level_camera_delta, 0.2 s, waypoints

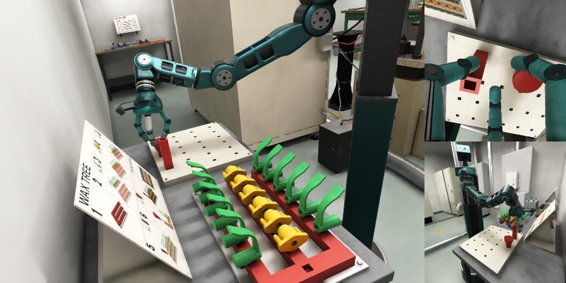R -247 386 857, -3 100 -6, -10 6 99, 48, tips 0 -32 153, 28 16 153, -28 16 152. Base. Camera 1369, -6 44 90, 99 13 0

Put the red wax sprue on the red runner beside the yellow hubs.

R501501500500501500499t500499500i501500500m500500500 B500500500
